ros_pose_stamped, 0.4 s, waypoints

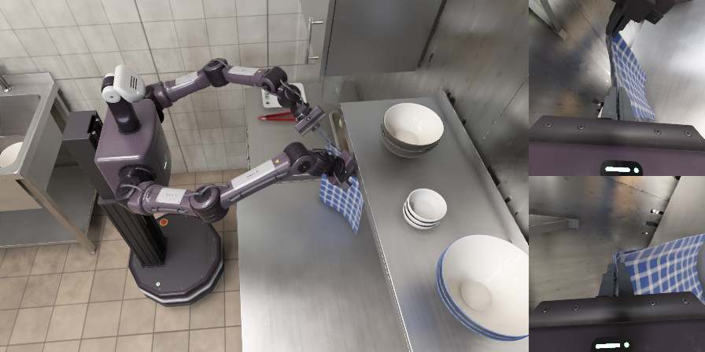R 830 -223 1195, 82 15 -56, -49 -33 -81, 4. L 738 -76 1197, 61 -59 -52, -78 -35 -52, 2. Camera 463 -913 2172, 3 59 -81, 100 -8 -2
right_pose: {position: {x: 0.8296, y: -0.2227, z: 1.1946}, orientation: {x: -0.740, y: 0.480, z: -0.344, w: 0.322}}
right_gripper: {position: 0.0039}
left_pose: {position: {x: 0.7385, y: -0.0765, z: 1.1968}, orientation: {x: 0.661, y: -0.569, z: 0.488, w: 0.028}}
left_gripper: {position: 0.0022}

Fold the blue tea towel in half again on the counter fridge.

right_pose: {position: {x: 0.8031, y: -0.2442, z: 1.1747}, orientation: {x: -0.746, y: 0.477, z: -0.340, w: 0.319}}
right_gripper: {position: 0.0062}
left_pose: {position: {x: 0.7090, y: -0.0965, z: 1.1759}, orientation: {x: 0.666, y: -0.565, z: 0.486, w: 0.030}}
left_gripper: {position: 0.0000}
